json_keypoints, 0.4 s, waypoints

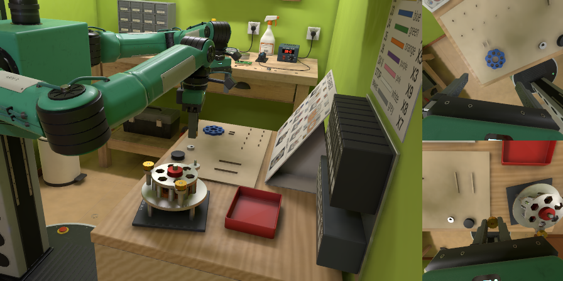R 559 -54 150, 0 0 -100, 13 -99 0, 23. L 534 321 157, 0 0 -100, -64 -77 0, 110. Camera 766 -878 503, -17 90 -41, 98 21 6
{"right": {"points": [558.7, -54.2, 270.2, 555.8, -33.0, 150.2, 561.3, -75.9, 150.3]}, "left": {"points": [534.9, 321.5, 277.1, 492.6, 271.6, 157.3, 576.0, 371.3, 156.9]}}

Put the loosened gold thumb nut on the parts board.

{"right": {"points": [549.7, -20.2, 208.7, 549.7, -2.2, 88.7, 550.4, -38.8, 88.8]}, "left": {"points": [534.9, 321.4, 277.1, 492.7, 271.4, 157.4, 576.0, 371.1, 156.9]}}
